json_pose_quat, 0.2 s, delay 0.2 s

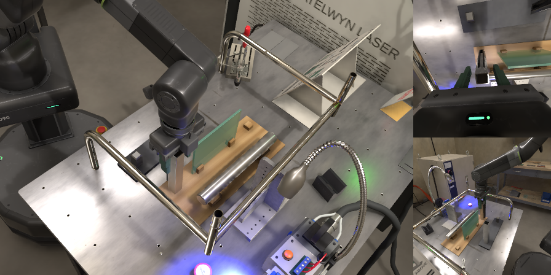R 543 279 140, 0 0 -100, -38 92 0, 52. Camera 991 89 888, -51 30 -80, 40 91 8
{"arm": {"position": [0.543, 0.279, 0.140], "rotation": [0.001, 0.195, -0.981, 0.000], "gripper": 0.052}}

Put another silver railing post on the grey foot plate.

{"arm": {"position": [0.544, 0.279, 0.140], "rotation": [0.002, 0.195, -0.981, 0.000], "gripper": 0.016}}
